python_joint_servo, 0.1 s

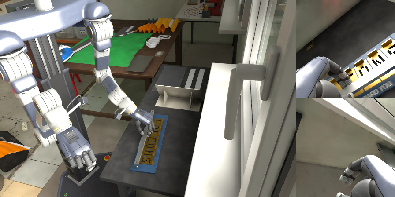R joints 5 16 3 125 -1 -101 0, 439 -243 966, 4 -1 -100, 99 -14 4, 20, tips 15 29 124, 23 65 125, 7 65 125, -10 40 66, -22 39 60. L joints -17 -15 -13 107 -36 -71 60, 367 134 765, 3 1 -100, -90 -44 -3, 13, tips 15 -32 124, 23 -60 126, 7 -60 126, -10 -43 56, -22 -42 51. Torso joints 598. Base. Camera 955 -507 1579, -53 62 -57, 79 61 -7
right.servo_j([0.088, 0.272, 0.046, 2.183, -0.016, -1.764, -0.006])
right.gripper.move(0.020)
right.move_thumb(0.015, 0.029, 0.124)
right.move_index(0.023, 0.065, 0.125)
right.move_middle(0.007, 0.065, 0.125)
right.move_ring(-0.010, 0.040, 0.066)
right.move_little(-0.022, 0.039, 0.060)
left.servo_j([-0.289, -0.257, -0.234, 1.875, -0.630, -1.247, 1.051])
left.gripper.move(0.013)
left.move_thumb(0.015, -0.032, 0.124)
left.move_index(0.023, -0.060, 0.126)
left.move_middle(0.007, -0.060, 0.126)
left.move_ring(-0.010, -0.043, 0.056)
left.move_little(-0.022, -0.042, 0.051)
torso.move(0.598)
base.move(0.000, 0.000, 0.000)

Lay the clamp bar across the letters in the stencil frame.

right.gripper.move(0.021)
right.move_ring(-0.010, 0.040, 0.065)
left.servo_j([-0.288, -0.258, -0.232, 1.874, -0.629, -1.244, 1.050])
left.gripper.move(0.000)
left.move_thumb(0.017, -0.049, 0.119)
left.move_index(0.022, -0.051, 0.123)
left.move_middle(0.006, -0.052, 0.122)
left.move_little(-0.021, -0.042, 0.051)
